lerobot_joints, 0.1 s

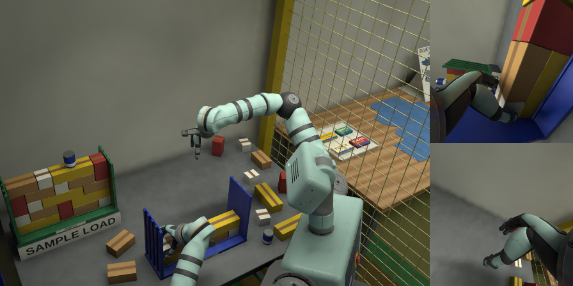R joints 131 66 -98 99 129 -118 151, 548 -218 277, 5 10 -99, 57 -82 -5, 62, tips 13 2 105, 18 76 105, 3 77 106. L joints 59 31 -44 121 57 -120 64, 517 63 80, 37 31 -88, -80 59 -12, 53, tips 13 -6 105, 18 -71 105, 3 -72 105. Torso joints 197. Base. Camera 11 903 1188, 31 -75 -58, -91 -42 5
{"right_j1.pos": 131.4, "right_j2.pos": 65.5, "right_j3.pos": -97.7, "right_j4.pos": 98.6, "right_j5.pos": 128.8, "right_j6.pos": -118.0, "right_j7.pos": 151.3, "right_grip.pos": 77, "right_thumb_x.pos": 12.5, "right_thumb_y.pos": 1.7, "right_thumb_z.pos": 104.6, "right_index_x.pos": 17.8, "right_index_y.pos": 76.3, "right_index_z.pos": 105.3, "right_middle_x.pos": 3.3, "right_middle_y.pos": 76.7, "right_middle_z.pos": 105.5, "left_j1.pos": 59.4, "left_j2.pos": 31.3, "left_j3.pos": -43.5, "left_j4.pos": 121.3, "left_j5.pos": 57.5, "left_j6.pos": -120.0, "left_j7.pos": 63.9, "left_grip.pos": 66, "left_thumb_x.pos": 12.7, "left_thumb_y.pos": -5.6, "left_thumb_z.pos": 104.7, "left_index_x.pos": 18.1, "left_index_y.pos": -71.0, "left_index_z.pos": 105.4, "left_middle_x.pos": 3.4, "left_middle_y.pos": -71.7, "left_middle_z.pos": 105.3, "t1.pos": 197.2, "forward.pos": 0.0, "left.pos": 0.0, "turn_left.pos": 0.0}

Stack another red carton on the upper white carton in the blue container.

{"right_j1.pos": 131.4, "right_j2.pos": 65.5, "right_j3.pos": -97.7, "right_j4.pos": 98.6, "right_j5.pos": 128.8, "right_j6.pos": -118.0, "right_j7.pos": 151.3, "right_grip.pos": 78, "right_thumb_x.pos": 12.6, "right_thumb_y.pos": 1.0, "right_thumb_z.pos": 104.6, "right_index_x.pos": 17.8, "right_index_y.pos": 75.8, "right_index_z.pos": 105.3, "right_middle_x.pos": 3.3, "right_middle_y.pos": 76.9, "right_middle_z.pos": 105.6, "left_j1.pos": 59.4, "left_j2.pos": 31.3, "left_j3.pos": -43.5, "left_j4.pos": 121.3, "left_j5.pos": 57.5, "left_j6.pos": -120.0, "left_j7.pos": 63.9, "left_grip.pos": 78, "left_thumb_x.pos": 12.6, "left_thumb_y.pos": -1.6, "left_thumb_z.pos": 104.7, "left_index_x.pos": 18.1, "left_index_y.pos": -76.7, "left_index_z.pos": 105.4, "left_middle_x.pos": 3.4, "left_middle_y.pos": -77.1, "left_middle_z.pos": 105.3, "t1.pos": 197.2, "forward.pos": 0.0, "left.pos": 0.0, "turn_left.pos": 0.0}
